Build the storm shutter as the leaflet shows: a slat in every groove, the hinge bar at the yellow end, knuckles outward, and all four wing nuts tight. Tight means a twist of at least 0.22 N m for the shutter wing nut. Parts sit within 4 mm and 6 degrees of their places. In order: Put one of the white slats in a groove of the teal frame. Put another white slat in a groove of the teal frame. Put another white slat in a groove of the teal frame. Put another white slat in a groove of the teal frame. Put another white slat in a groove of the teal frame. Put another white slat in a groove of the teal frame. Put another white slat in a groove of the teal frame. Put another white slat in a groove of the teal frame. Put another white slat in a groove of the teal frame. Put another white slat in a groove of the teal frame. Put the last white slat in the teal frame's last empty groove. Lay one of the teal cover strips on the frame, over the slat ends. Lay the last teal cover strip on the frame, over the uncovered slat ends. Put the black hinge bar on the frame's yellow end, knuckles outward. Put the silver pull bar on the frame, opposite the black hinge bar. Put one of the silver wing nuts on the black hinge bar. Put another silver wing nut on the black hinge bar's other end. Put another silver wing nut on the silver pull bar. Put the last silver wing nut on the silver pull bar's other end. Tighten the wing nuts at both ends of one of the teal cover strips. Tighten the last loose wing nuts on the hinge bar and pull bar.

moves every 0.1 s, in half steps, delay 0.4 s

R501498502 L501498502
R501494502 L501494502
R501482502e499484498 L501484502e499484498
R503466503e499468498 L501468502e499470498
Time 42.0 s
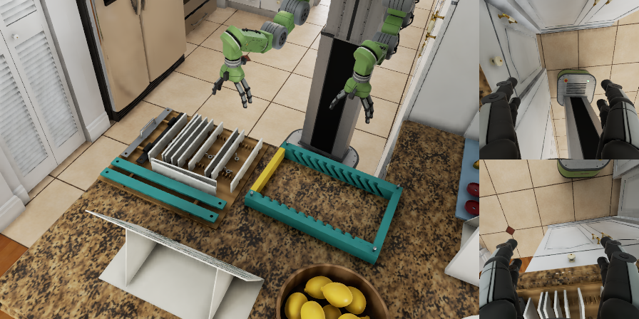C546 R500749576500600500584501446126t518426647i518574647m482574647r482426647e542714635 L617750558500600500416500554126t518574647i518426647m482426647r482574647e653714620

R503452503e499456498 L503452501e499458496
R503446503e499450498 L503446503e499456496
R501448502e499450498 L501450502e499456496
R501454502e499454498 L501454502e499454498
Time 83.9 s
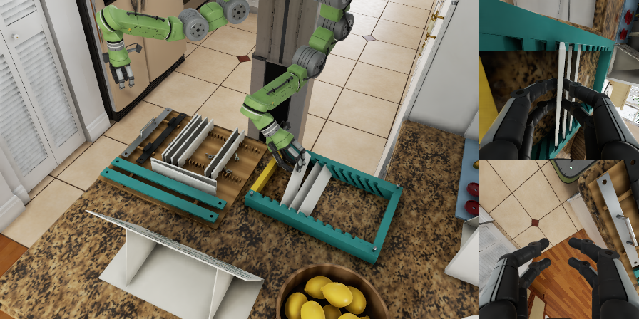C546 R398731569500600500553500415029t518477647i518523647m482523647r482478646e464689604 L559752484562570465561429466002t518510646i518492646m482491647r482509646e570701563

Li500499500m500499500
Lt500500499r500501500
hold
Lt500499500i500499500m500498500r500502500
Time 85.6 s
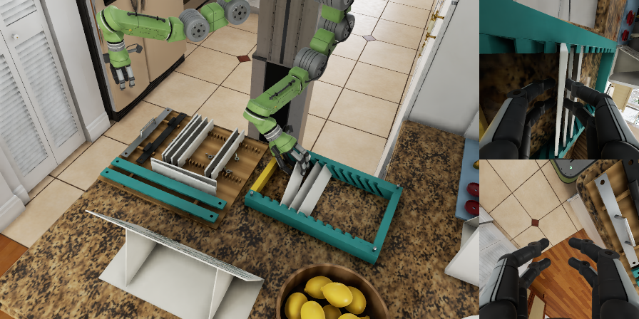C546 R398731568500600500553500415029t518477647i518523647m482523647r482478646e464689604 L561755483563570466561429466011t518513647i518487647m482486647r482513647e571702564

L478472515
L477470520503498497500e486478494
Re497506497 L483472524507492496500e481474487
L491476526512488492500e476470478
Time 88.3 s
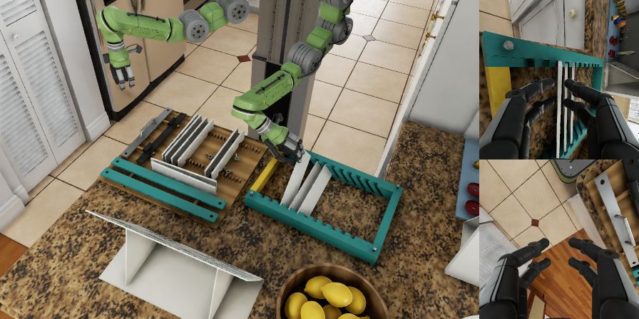C546 R398731568500600500553500415029t518477647i518523647m482523647r482478646e463690604 L557747490572567483559428464014t518515647i518485647m482484647r482515647e564693557

hold
Lt500495500i500506500m500506500r500494500
hold
Lt500495500i500506500m500506500r500494500
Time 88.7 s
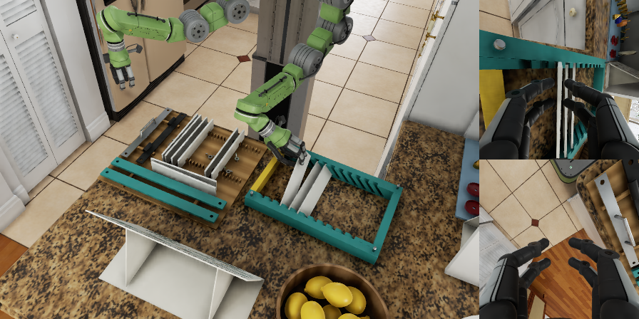C546 R398731568500600500553500415029t518477647i518523647m482523647r482478646e463690604 L559749490572567483559428464014t518515647i518485647m482484647r482515647e565695558

Lt500495500i500506500m500507500r500494500
L503500501t500500499i500502499m500507499r500499499
Lt500495498i500509496m500509496r500491496
Lt500489495i500516492m500515492r500484492
Lt500485493i500520490m500519489r500478489
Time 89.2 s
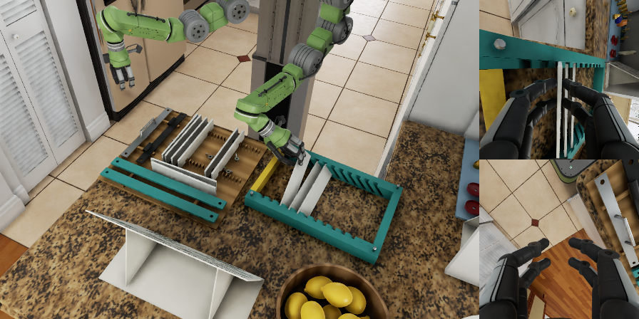C546 R398731568500600500553500415029t518477647i518523647m482523647r482478646e463690604 L559749490572567483559428464005t518511647i518490648m482490647r482511647e565695558

hold
Li500520490
hold
hold
hold
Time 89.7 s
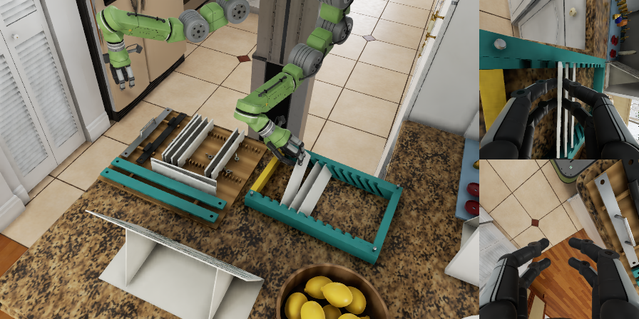C546 R398731568500600500553500415029t518477647i518523647m482523647r482478646e463690604 L559749490572567483559428464002t518509646i518492647m482492647r482509647e565695558

L499494504499500503500
L494490508497502503500
L488486510495502506500
L489486512495502506500
L493488513495504506500
L498492513493508504500
L499492511491508505500
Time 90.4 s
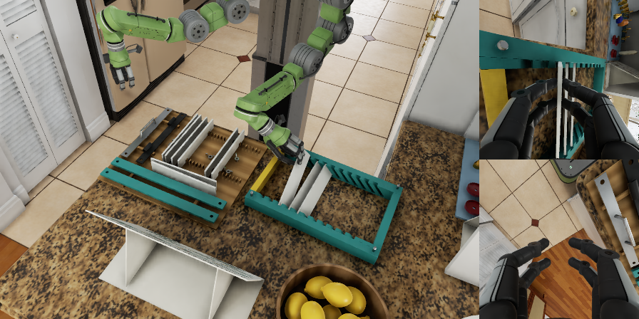C546 R398731568500600500553500415029t518477647i518523647m482523647r482478646e463690604 L558748491571568482560428464002t518509646i518492647m482492647r482509647e565694559

L502492508493508504500
L503496501
L501500496
L498500494
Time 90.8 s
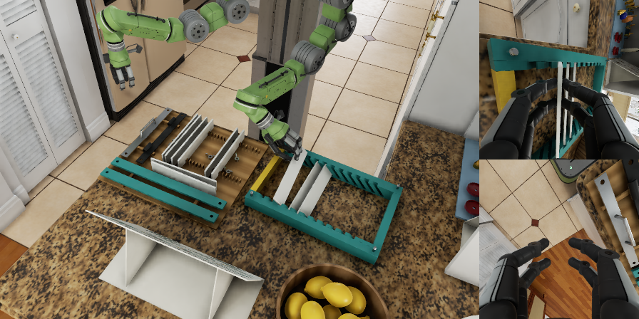C546 R398731568500600500553500415029t518477647i518523647m482523647r482478646e463690604 L556746493567570477562429465002t518509646i518492647m482492647r482509647e568695562

L498500494
L503502497498502501500
L510504497
L510506497497502503500
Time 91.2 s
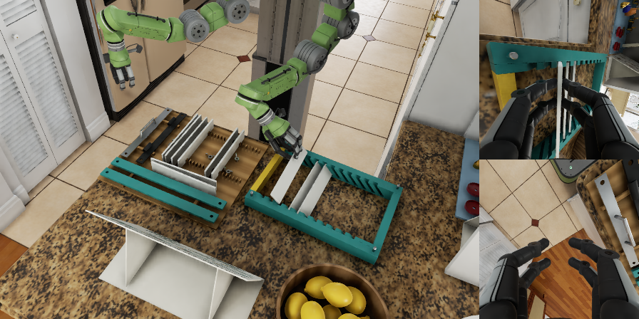C546 R398731568500600500553500415029t518477647i518523647m482523647r482478646e463690604 L556745493565571472562429465002t518509646i518492647m482492647r482509647e569695564

L510508499497502503500
L513512496
L517516495498502501500
L517516495
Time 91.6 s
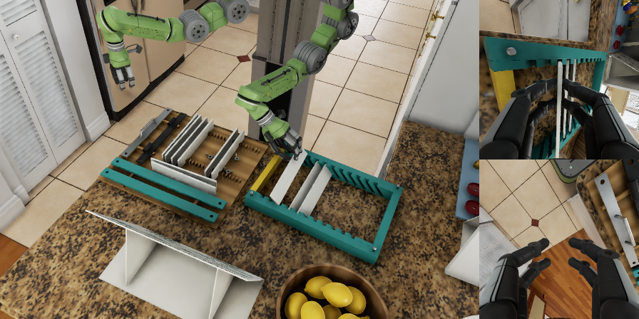C546 R398731568500600500553500415029t518477647i518523647m482523647r482478646e463690604 L556746492565570472561429465002t518509646i518492647m482492647r482509646e570696565

L517514495498502501500
L517516495498502501500
L517516493498502501500
L517516493
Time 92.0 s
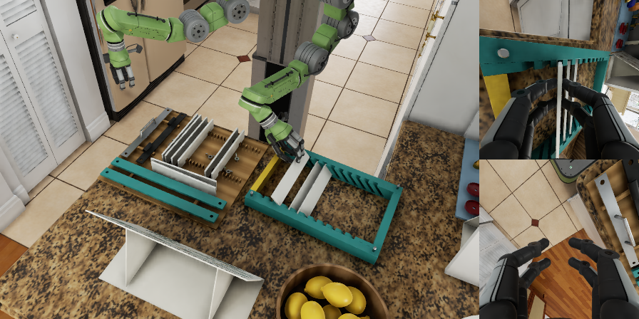C546 R398731568500600500553500415029t518477647i518523647m482523647r482478646e463690604 L558748491564571470562429465002t518509646i518492647m482492646r482509646e571698566

L518514496498502501500
L516512497
L513512496t500490495i500515492m500515493r500485493
Lt500497499i500505498m500505498r500495498
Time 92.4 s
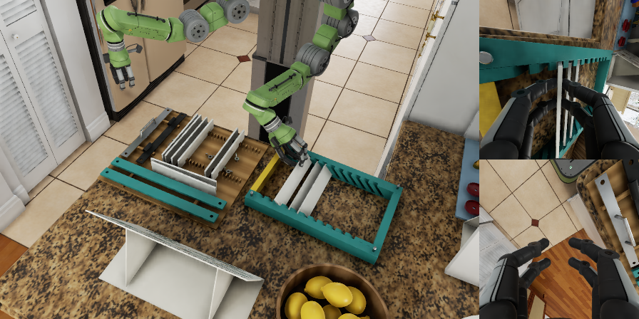C546 R398731568500600500553500415029t518477647i518523647m482523647r482478646e463690604 L562752490563571467562429465002t518509646i518492647m482492646r482509646e574700568

Lt500501500i500499500m500499500r500501500
Lt500501500i500499500r500501500
Lt500502500i500499500m500499500r500501500
Lt500502500i500498500m500498500r500502500
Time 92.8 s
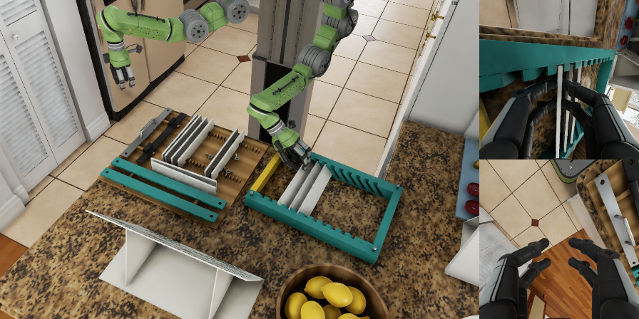C546 R398731568500600500553500415029t518477647i518523647m482523647r482478646e463690604 L564755489562571466561429465002t518509646i518492647m482491646r482509646e575702568

Lt500502500
Lt500501500
Li500498500
Lm500499500r500501500
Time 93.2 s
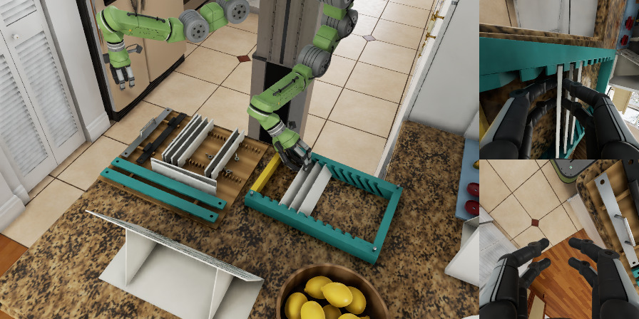C546 R398731568500600500553500415029t518477647i518523647m482523647r482478646e463690604 L564755488562571466561429465006t518511647i518489647m482489647r482511647e575702568

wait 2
L494490506
L481480512
L474466517
L471456520501500502500
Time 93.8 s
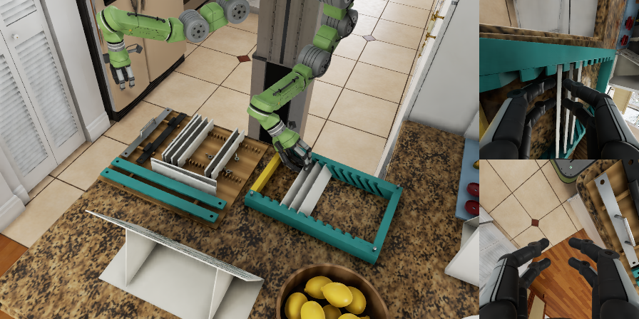C546 R398731568500600500553500415029t518477647i518523647m482523647r482478646e463690604 L564755488562571466561429465011t518513647i518486647m482487647r482513647e575702568

L469442520
L466436519501500504500e488462495
L460448519509500514500
L450464522514498525500
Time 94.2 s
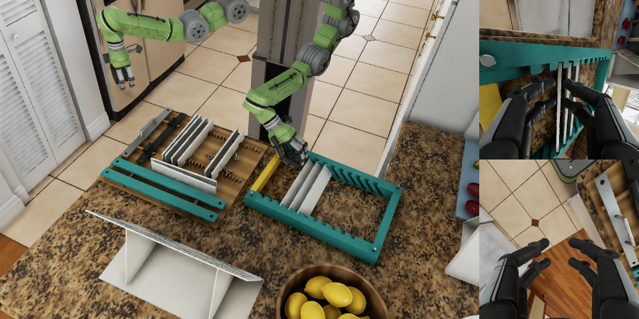C546 R398731568500600500553500415029t518477647i518523647m482523647r482478646e463690604 L560750491562571466562429465011t518513647i518486647m482487647r482513647e574700568

L431478526521496540500e484490484
L415488529529496552500e483498480
Re499500498 L408494533533496559500e488500481
L405498536532494563500
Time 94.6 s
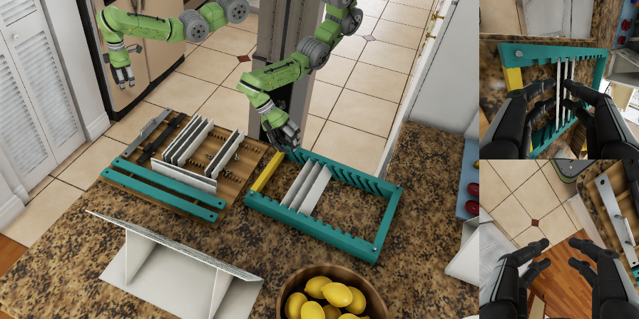C546 R398731568500600500553500415029t518477647i518523647m482523647r482478646e463690604 L551738495556576469567435463011t518513647i518486647m482487647r482513647e572693568

L406500536529494560500
L413502531528496554500
L427508527523498547500
L441516521518498538500
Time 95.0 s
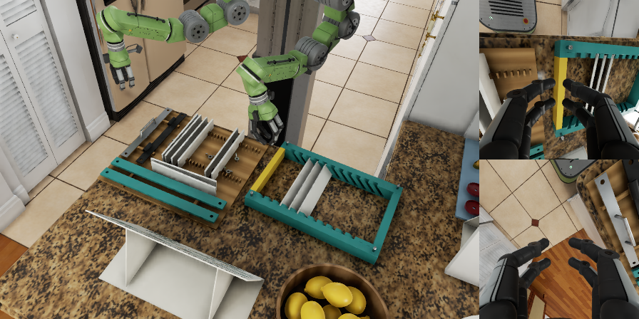C546 R398731568500600500553500415029t518477647i518523647m482523647r482478646e463690604 L531737503524596488585473456011t518513647i518486647m482487647r482513647e569692565

L461526515513498527500
L476532510507498517500e506520505
Re499496498 L490530507e504514505
L498524507
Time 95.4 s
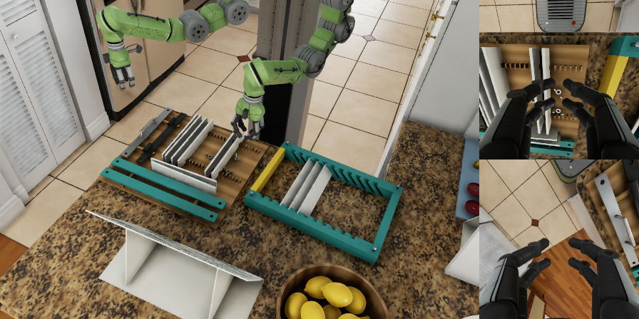C546 R398731568500600500553500415029t518477647i518523647m482523647r482478646e463690604 L512738509488599506589513456011t518513647i518486647m482487647r482513647e568698561

L501512504
hold
hold
L500512500
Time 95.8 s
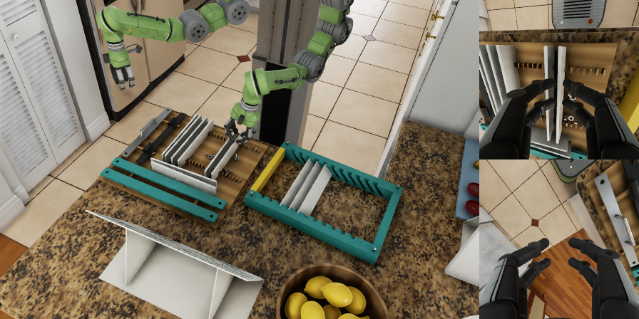C546 R398731568500600500553500415029t518477647i518523647m482523647r482478646e463690604 L507744512479597511588524458011t518513647i518486647m482487647r482513647e568703561

L497522503
L499526503501500502500
L502524499
L504520499
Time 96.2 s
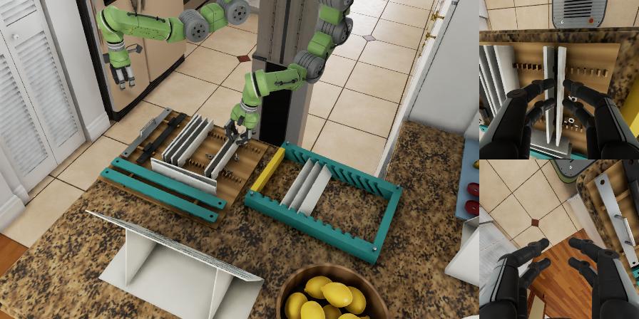C546 R398731568500600500553500415029t518477647i518523647m482523647r482478646e463690604 L506746512478597510588524458011t518513647i518486647m482487647r482513647e569704562

L506514498
L506508498
hold
hold
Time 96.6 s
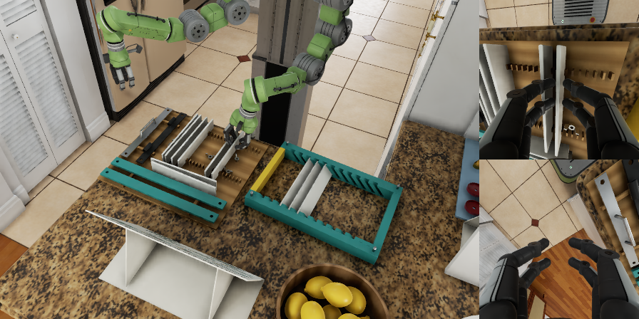C546 R398731568500600500553500415029t518477647i518523647m482523647r482478646e463690604 L506751512478597511587525458011t518513647i518486647m482487647r482513647e569706562

Lt500497500i500504500m500504500r500497500
Lt500495500i500506500m500506500r500494500
Lt500495500i500506500m500506500
Lt500495500i500501499m500501499r500494500
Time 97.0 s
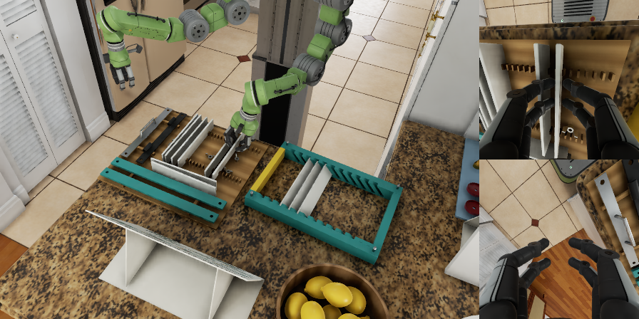C546 R398731568500600500553500415029t518477647i518523647m482523647r482478646e463690604 L506753511478597511587525458011t518513647i518486647m482487647r482513647e569707562

L504498501t500497498i500506497m500506497r500496498
L504490501t500492496i500514494m500514494r500488494
L504478501t500488494i500522490m500522490r500483491
L506466500t500487494i500523489m500523489r500481490
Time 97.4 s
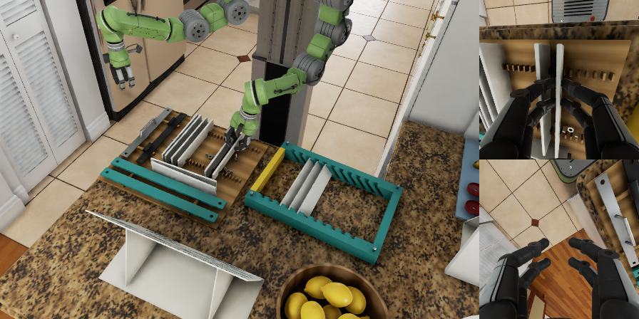C546 R398731568500600500553500415029t518477647i518523647m482523647r482478646e463690604 L506753511478597511587525458004t518509647i518489648m482489648r482510647e569707562

L506458500t500487493i500521489
L506454500i500521490m500521490r500480490
L508458500
L506468500
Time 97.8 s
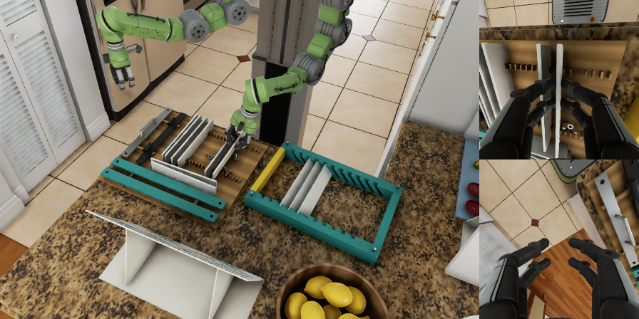C546 R398731568500600500553500415029t518477647i518523647m482523647r482478646e463690604 L506750511478597511588525459002t518508646i518491647m482491647r482508647e569706562

L504478501
hold
hold
hold
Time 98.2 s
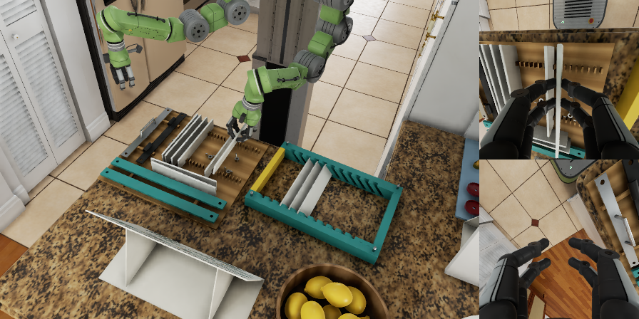C546 R398731568500600500553500415029t518477647i518523647m482523647r482478646e463690604 L508741511477597511587525459002t518508646i518491647m482491647r482508647e569703561

hold
L504486499499500498500
L506472498497500497500
L517470493492502488500
L533476485486504477500
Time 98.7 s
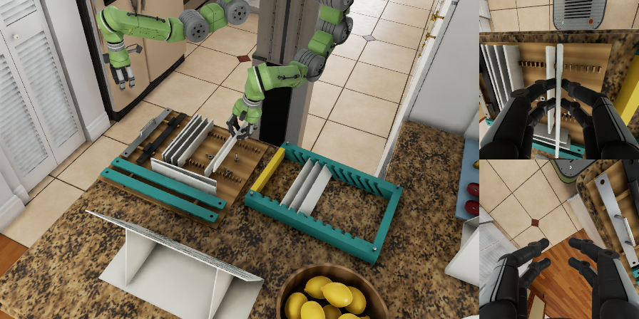C546 R398731568500600500553500415029t518477647i518523647m482523647r482478646e463690604 L508739511478597511588525458002t518508646i518491647m482491647r482508647e569702561

L552484477478504463500
L567492473470504451500
L580500467465506442500
L587504462462508439500
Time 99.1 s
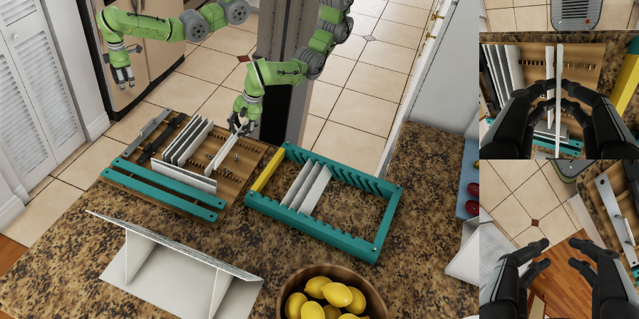C546 R398731568500600500553500415029t518477647i518523647m482523647r482478646e463690604 L510734509484599507589517457001t518508646i518491647m482491647r482508647e568697560

L582506462463506442500
L571506465465506448500
L556514472473506460500
L545526477481504472500
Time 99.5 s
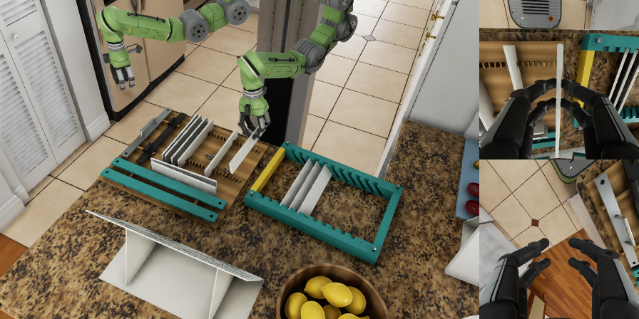C546 R398731568500600500553500415029t518477647i518523647m482523647r482478646e463690604 L526733502520597485585475454001t518508646i518491647m482491647r482508647e567692564

L534536483488502483500e506516505
L524540488
L515536495497500499500
L510524499
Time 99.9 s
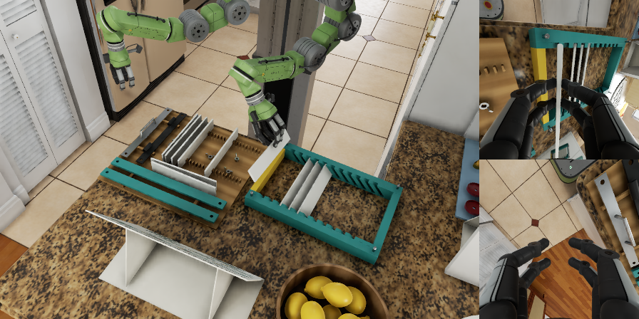C546 R398731568500600500553500415029t518477647i518523647m482523647r482478646e463690604 L539735495547581465571442460001t518508646i518491647m482491647r482508647e568694566

L506510500
hold
L503500501
hold
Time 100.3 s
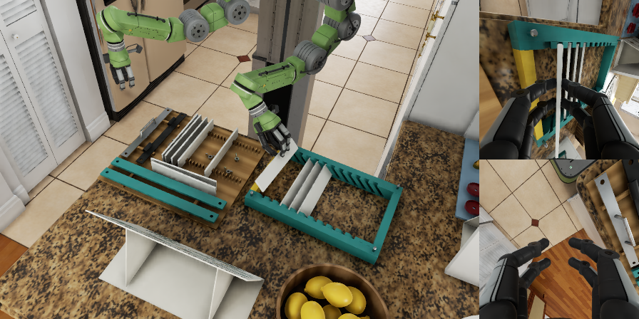C546 R398731568500600500553500415029t518477647i518523647m482523647r482478646e464690604 L545743492553575461565434462001t518508646i518491647m482491647r482508647e570697567

hold
L504502499
L506506498497500499500
L510510497
L515514495i500520491r500480489
